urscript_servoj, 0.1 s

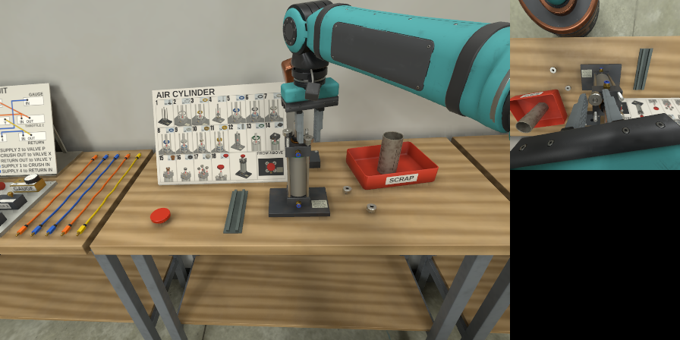R joints -14 -9 97 0 92 16, 548 122 226, 0 0 -100, 3 100 0, 28. Base. Camera -18 317 539, 83 -10 -56, -17 -98 -9
servoj([-0.2446, -0.1543, 1.6855, 0.0012, 1.6078, 0.2771])
rq_move(190)
set_base([0.000, 0.000, 0.0000])

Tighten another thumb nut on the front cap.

servoj([-0.2386, -0.1526, 1.6831, 0.0010, 1.6104, -0.3498])
rq_move(165)
set_base([0.000, 0.000, -0.0002])
